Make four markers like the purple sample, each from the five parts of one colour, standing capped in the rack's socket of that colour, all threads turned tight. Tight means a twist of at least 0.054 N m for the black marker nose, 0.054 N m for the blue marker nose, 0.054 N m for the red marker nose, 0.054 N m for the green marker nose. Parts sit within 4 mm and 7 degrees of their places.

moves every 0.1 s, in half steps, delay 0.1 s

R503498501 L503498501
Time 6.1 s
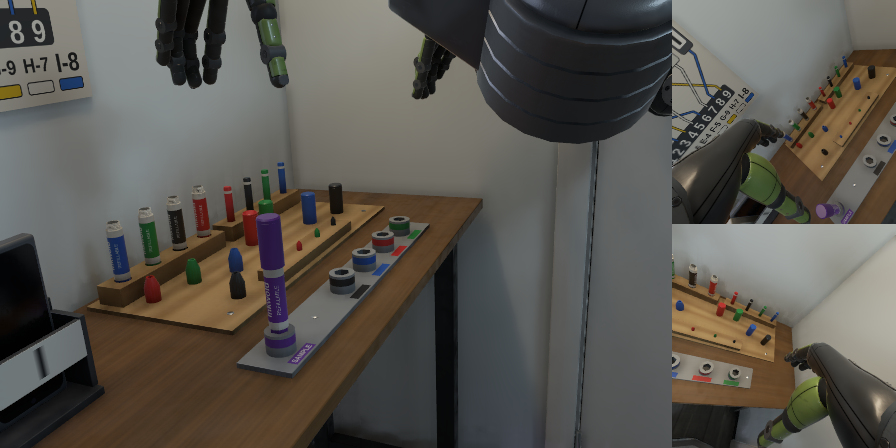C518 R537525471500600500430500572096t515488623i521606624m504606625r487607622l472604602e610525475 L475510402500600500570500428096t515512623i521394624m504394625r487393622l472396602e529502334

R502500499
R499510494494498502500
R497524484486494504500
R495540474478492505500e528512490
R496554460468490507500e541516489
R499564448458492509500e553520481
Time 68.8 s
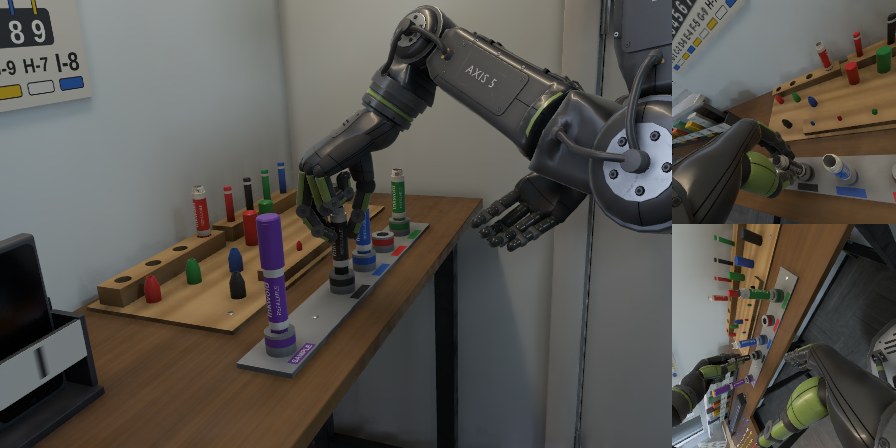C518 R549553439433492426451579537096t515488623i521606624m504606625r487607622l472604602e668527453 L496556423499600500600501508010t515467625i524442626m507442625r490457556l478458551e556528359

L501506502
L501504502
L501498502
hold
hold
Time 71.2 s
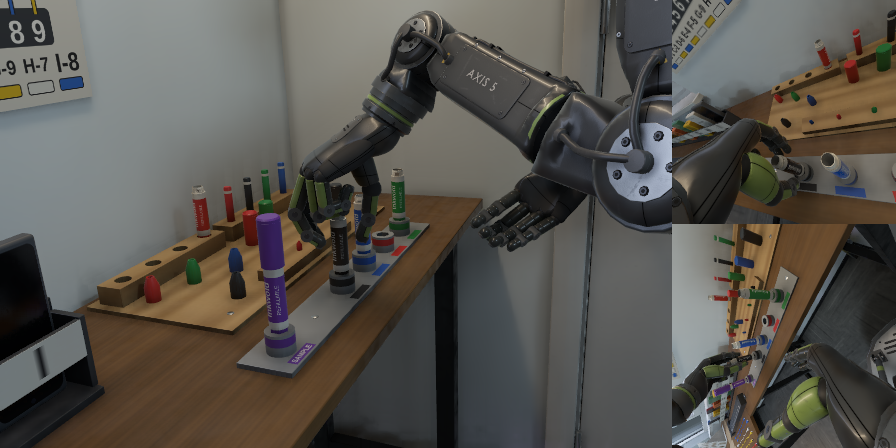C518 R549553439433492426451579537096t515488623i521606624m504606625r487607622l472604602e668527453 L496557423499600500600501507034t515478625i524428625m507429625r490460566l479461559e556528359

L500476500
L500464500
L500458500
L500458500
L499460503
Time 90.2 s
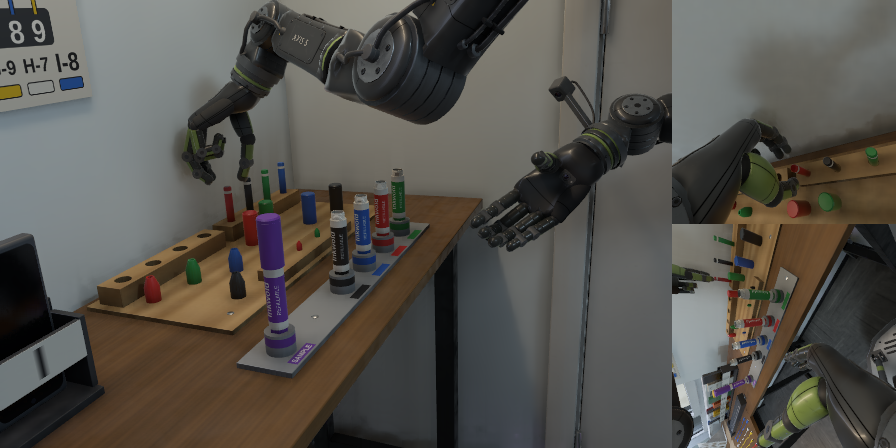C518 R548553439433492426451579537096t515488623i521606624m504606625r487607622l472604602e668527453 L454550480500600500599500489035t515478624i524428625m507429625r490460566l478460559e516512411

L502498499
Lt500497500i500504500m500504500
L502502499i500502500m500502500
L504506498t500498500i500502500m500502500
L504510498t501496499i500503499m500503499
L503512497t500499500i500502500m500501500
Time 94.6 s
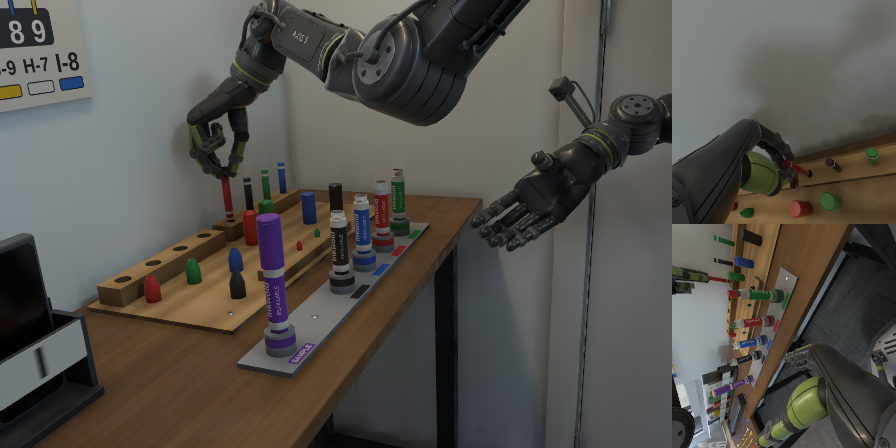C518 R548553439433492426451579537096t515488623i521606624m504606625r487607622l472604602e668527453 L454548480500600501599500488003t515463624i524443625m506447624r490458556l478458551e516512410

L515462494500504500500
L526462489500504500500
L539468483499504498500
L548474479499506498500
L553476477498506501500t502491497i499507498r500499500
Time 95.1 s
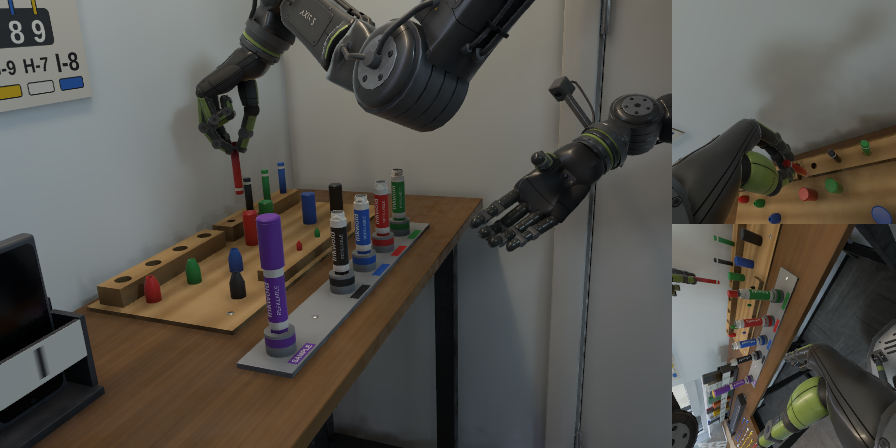C518 R548553439433492426451579537096t515488623i521606624m504606625r487607622l472604602e668527453 L461539477500600501599500485003t515463624i524443625m506447624r490458556l478458551e516513407

L557474475498506501500t502489496i498508497m500503499
L559474475500506500500
L561474474499506498500i498509497e510514474
L564474472499506498500e509512474
L566474471500506500500
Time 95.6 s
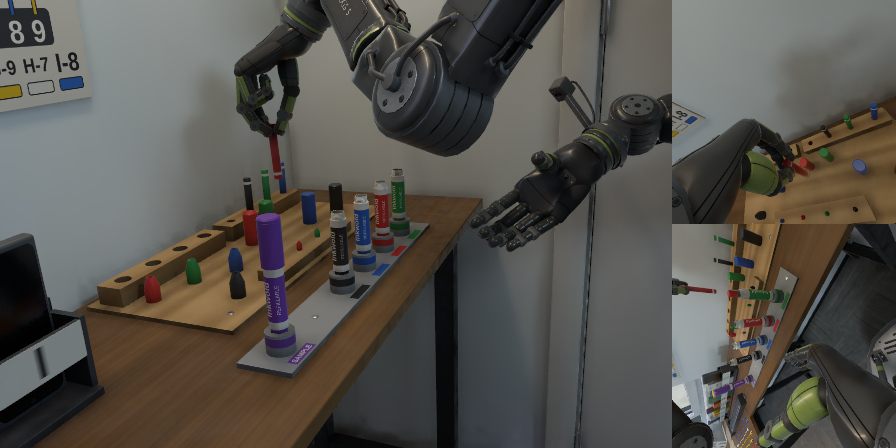C518 R548553439433492426451579537096t515488623i521606624m504606625r487607622l472604602e668527453 L478531469500600501598500479002t515462624i524443626m506447624r490457556l478458551e521519398

L566476471499506498500
L564480472497506499500
L563488475498508501500
L563494475500506500500
L559498475499506498500
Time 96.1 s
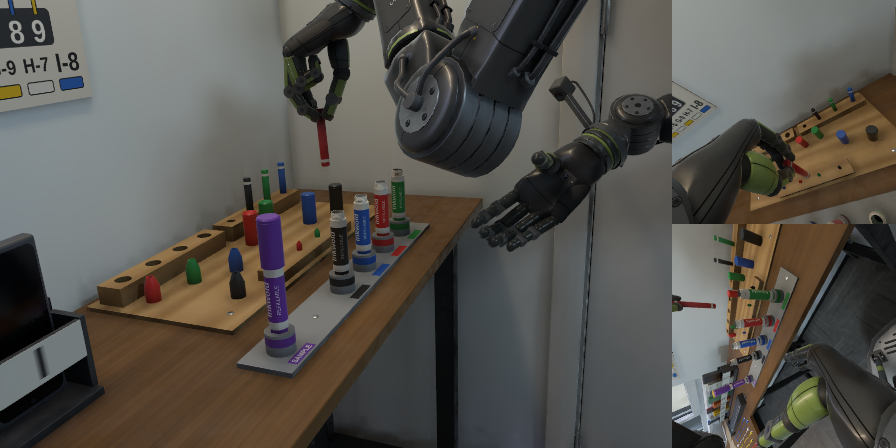C518 R548553439433492426451579537096t515488623i521606624m504606625r487607622l472604602e668527453 L495527461499600500596501473002t515462624i524444626m506447624r490457556l478458551e526523392

L554498474499506498500
L551500476499506498500
L548504479e529514485
L539510485498504501500e533514486
L532514488498504501500
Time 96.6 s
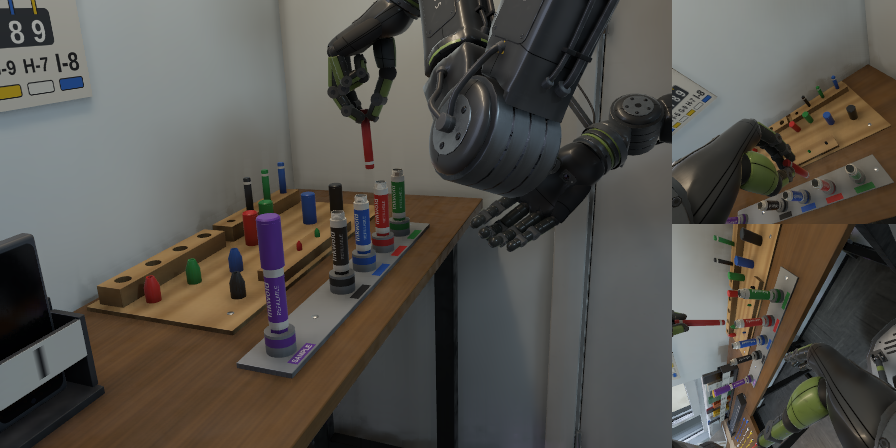C518 R548553439433492426451579537096t515488623i521606624m504606625r487607622l472604602e668527453 L507528456500600500595500469002t515462624i524444626m506447624r490457556l478458551e531526388

L519510494
L507504497
hold
Lt503489497
hold
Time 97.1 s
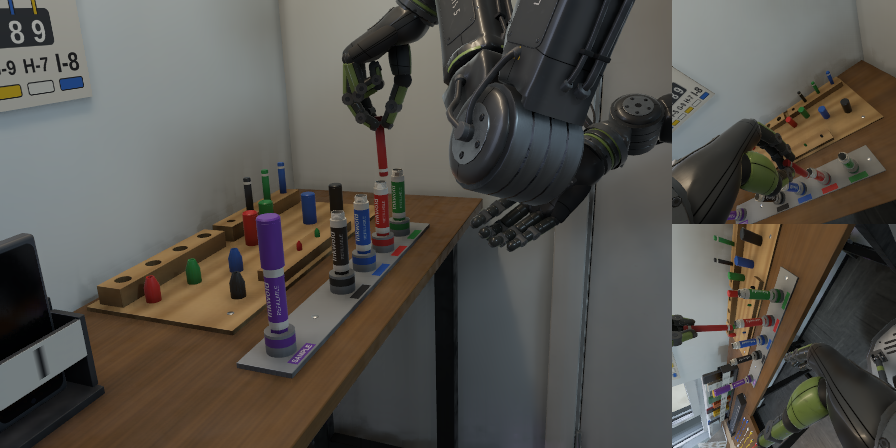C518 R549553439433492426451579537096t515488623i521606624m504606625r487607622l472604602e668527453 L511530454500600500595500467002t515462624i524444626m506447624r490457556l478458551e535527385

hold
hold
hold
L499500503
hold
hold
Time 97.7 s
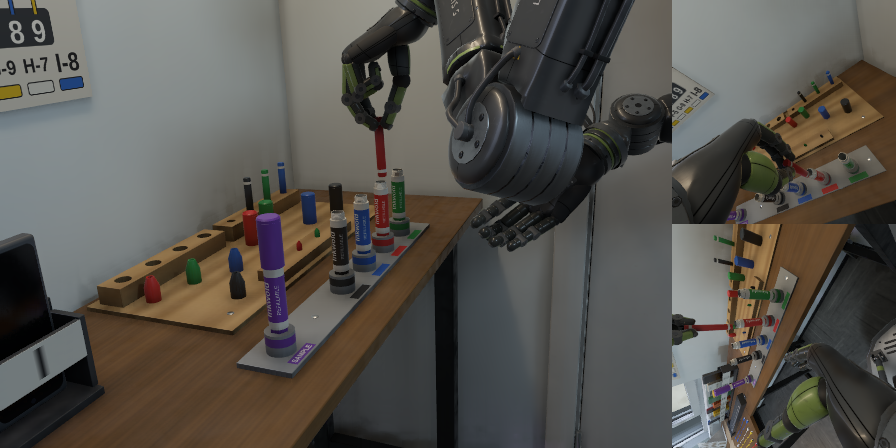C518 R549553439433492426451579537096t515488623i521606624m504606625r487607622l472604602e668527453 L510530454500600500595500467002t515462624i524443626m506447624r490457556l478458551e535527385

hold
L502500499503500501500
L502502499506500504500
L501504497507500506500
L501504497504500505500
L504502498504500505500
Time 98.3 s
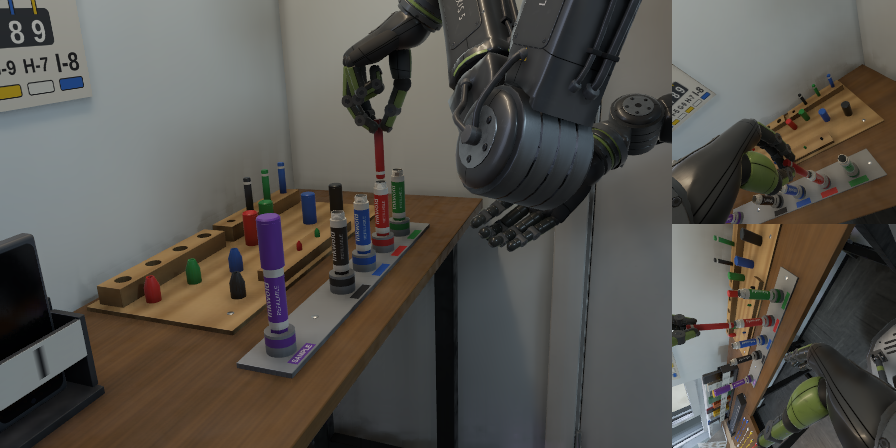C518 R549553439433492426451579537096t515488623i521606624m504606625r487607622l472604602e668527453 L510531454497600503594504467002t515462624i524443626m506447624r490457556l478458551e536528383

L503502501506500504500
hold
hold
hold
L502498499
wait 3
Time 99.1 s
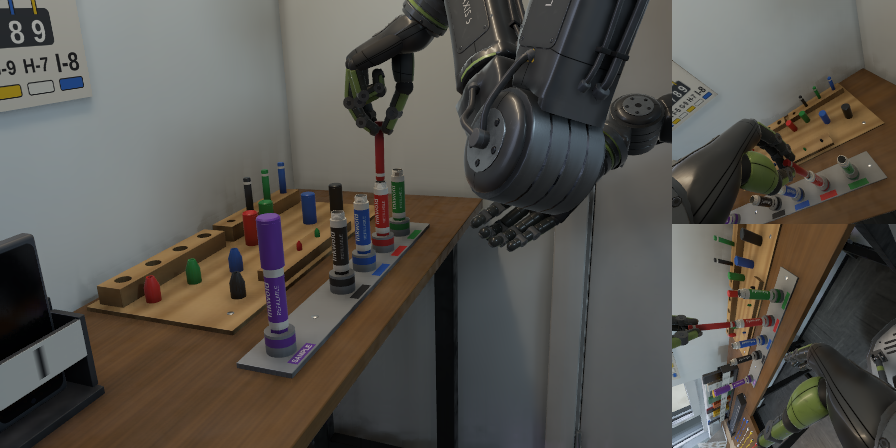C518 R549553439433492426451579537096t515488623i521606624m504606625r487607622l472604602e668527453 L511532454495600506594507468002t515462624i524443626m506447624r490457556l478458551e537528380

L500500500
L500504500
L501506502
L501508502t503489496i498510496m500502500
L500508500
L502510499
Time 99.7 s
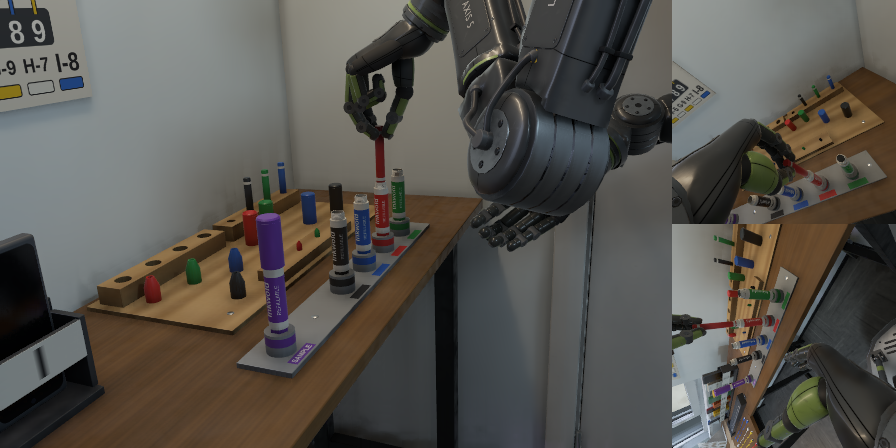C518 R549553439433492426451579537096t515488623i521606624m504606625r487607622l472604602e668527453 L511534454495600506594506468002t515462624i525444626m506447625r490457556l478458551e538528379

L502510499
L500510500
L501508502
L501508502
L501510502
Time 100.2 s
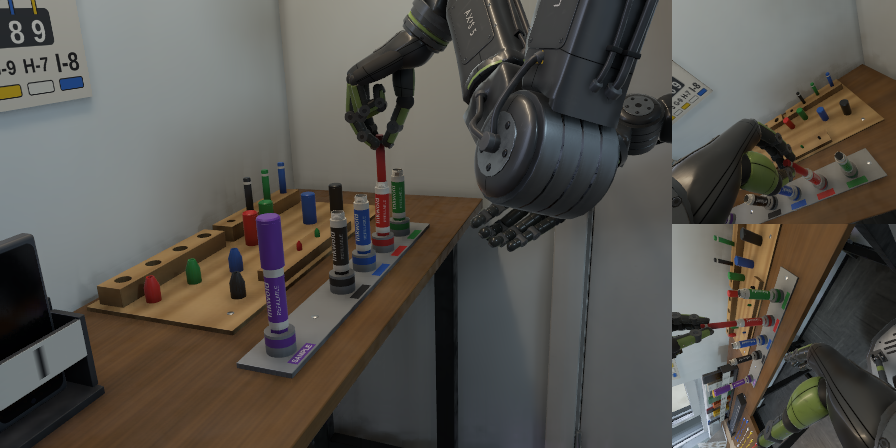C518 R549553439433492426451579537096t515488623i521606624m504606625r487607622l472604602e668527453 L511537454495600506594507468002t515462624i525444625m506447625r490457556l478458551e539528377

L500510500
L500510500
L500510500
L502510499
L503510501
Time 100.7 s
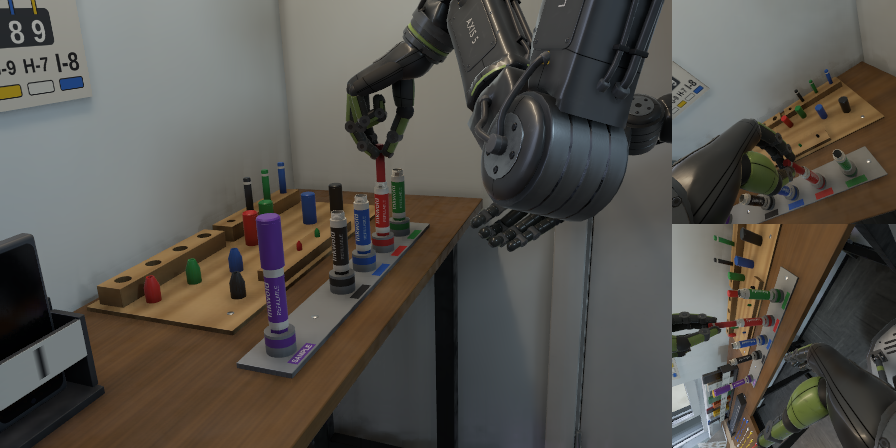C518 R549553439433492426451579537096t515488623i521606624m504606625r487607622l472604602e668527453 L511540454495600506594507468002t515462624i525444625m506447625r490457556l478458551e540528375

L501508502
L501508502
L500510500
L502510499
L502510499
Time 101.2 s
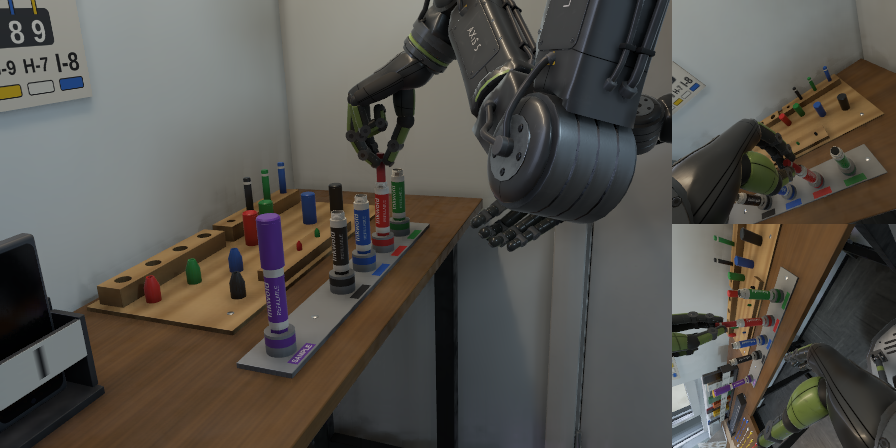C518 R549553439433492426451579537096t515488623i521606624m504606625r487607622l472604602e668527453 L511543454495600506594507468002t515462624i525444625m506447625r490457556l478458551e541528374

L500510500t504489496m500502498
L500510500
L500510500
L500510500
L500510500
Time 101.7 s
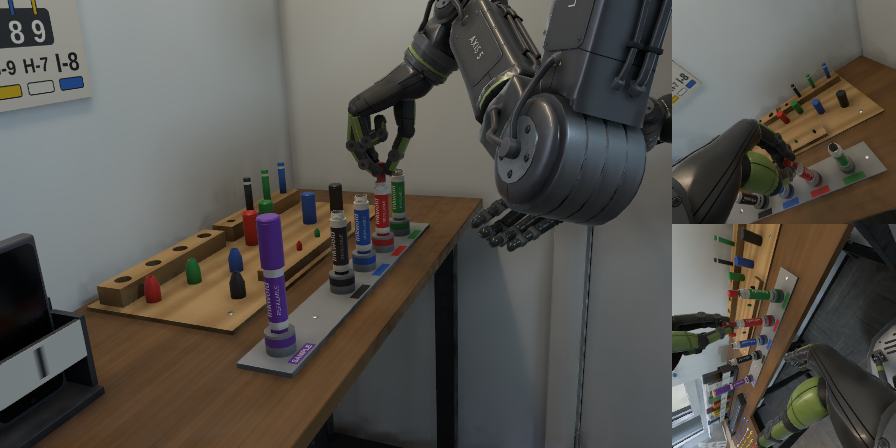C518 R549553439433492426451579537096t515488623i521606624m504606625r487607622l472604602e668527453 L511546454495600506594507468002t516462624i525444626m506447624r490457556l478458551e542528372

L500508500
Le494498496
hold
hold
Lt503492498i497507497m500501500
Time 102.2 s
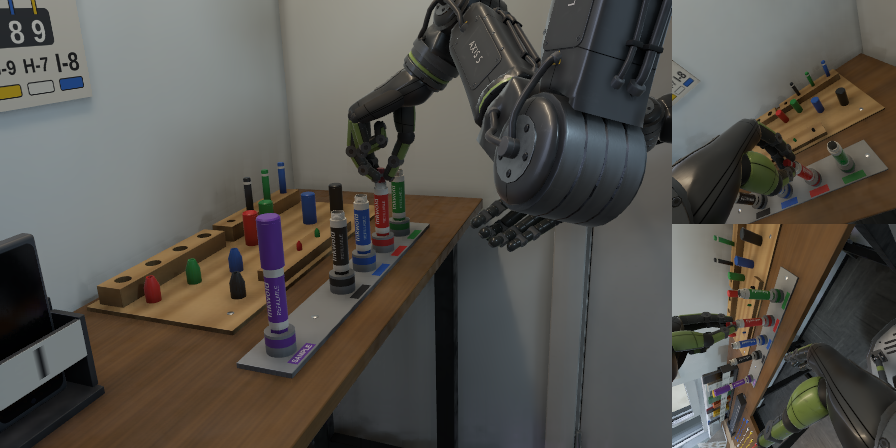C518 R549553439433492426451579537096t515488623i521606624m504606625r487607622l472604602e668527453 L511547454495600506594507468002t516462624i525444626m506447624r490457556l478458551e541528371

Lt501497499i499503499
Lt500501500i500499500m500499500
Lt500503500i501497500m500497500
Lt500505500i500495500m500494500
Lt500511500i501489499m500485500r500502503l500502504
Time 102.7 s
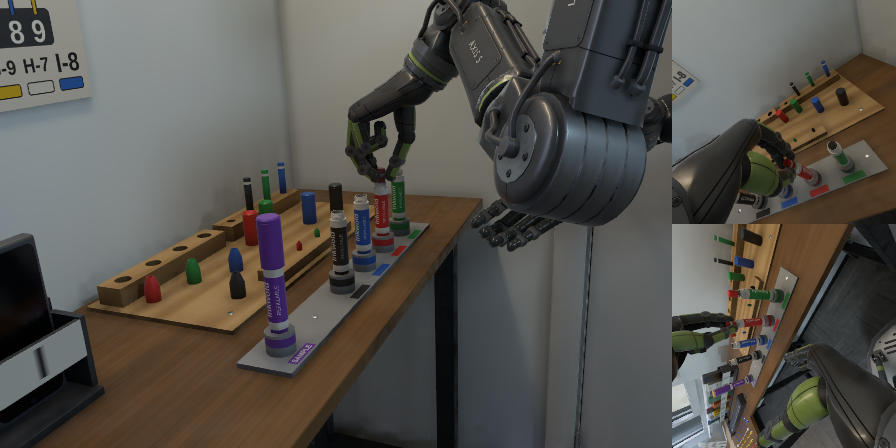C518 R549553439433492426451579537096t515488623i521606624m504606625r487607622l472604602e668527453 L511547454495600506594507468008t516466624i525440626m506444624r490457556l478458551e541528371

L503498501t499508500i499491499m500488500r500501503l500501503
Li499495500m500493501r500502506l501502506
Lr500501504l501500503
Ll500500503
Lr500500502l500500502
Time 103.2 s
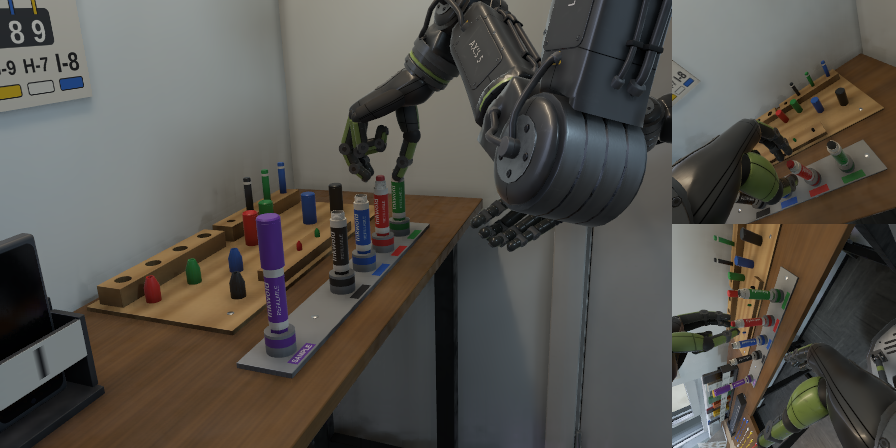C518 R549553439433492426451579537096t515488623i521606624m504606625r487607622l472604602e668527453 L511547454495600506594507468026t515474624i524432625m507433625r490459562l478460557e541528371

Lr500500502
Lr500500502
Lr500500502l500500501
hold
L500498500
L500490500l501501501
L500482500
L496476506
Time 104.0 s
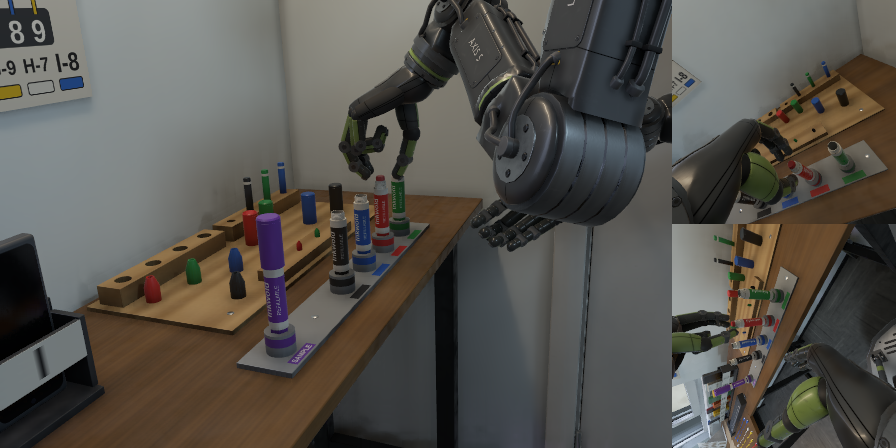C518 R549553439433492426451579537096t515488623i521606624m504606625r487607622l472604602e668527453 L511546454495600506594507468026t515474624i524432625m507433625r490459565l479461559e541528372

L487476510500498500500
L476484519498496501500
L466494528497496499500
L460498533499496498500
L456500534499494498500
